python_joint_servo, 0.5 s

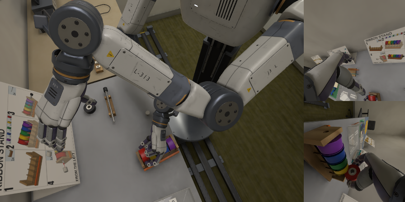R joints 35 14 -82 89 -21 -55 12, 536 52 91, 72 -30 -62, 39 92 0, 50, tips 15 13 124, 24 78 125, 6 78 125, -10 42 56, -22 42 51. L joints 67 -8 -42 80 15 -108 45, 622 -65 438, 0 0 -100, -100 0 0, 96, tips 15 12 123, 21 -106 124, 4 -106 125, -13 -107 122, -28 -104 102. Torso joints 801. Base. Camera 614 187 814, -34 -33 -88, -65 76 -4
right.servo_j([0.619, 0.249, -1.423, 1.557, -0.363, -0.954, 0.212])
right.gripper.move(0.050)
right.move_thumb(0.015, 0.013, 0.124)
right.move_index(0.024, 0.078, 0.125)
right.move_middle(0.006, 0.078, 0.125)
right.move_ring(-0.010, 0.042, 0.056)
right.move_little(-0.022, 0.042, 0.051)
left.servo_j([1.174, -0.138, -0.726, 1.397, 0.261, -1.877, 0.782])
left.gripper.move(0.096)
left.move_thumb(0.015, 0.012, 0.123)
left.move_index(0.021, -0.106, 0.124)
left.move_middle(0.004, -0.106, 0.125)
left.move_ring(-0.013, -0.107, 0.122)
left.move_little(-0.028, -0.104, 0.102)
torso.move(0.801)
base.move(0.000, 0.000, 0.000)

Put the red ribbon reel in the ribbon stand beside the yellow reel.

right.servo_j([0.595, 0.230, -1.421, 1.463, -0.414, -0.883, 0.256])
right.gripper.move(0.035)
right.move_thumb(0.015, 0.028, 0.122)
right.move_index(0.024, 0.070, 0.124)
right.move_middle(0.006, 0.070, 0.123)
right.move_little(-0.021, 0.042, 0.051)
left.servo_j([1.175, -0.138, -0.726, 1.395, 0.261, -1.876, 0.781])
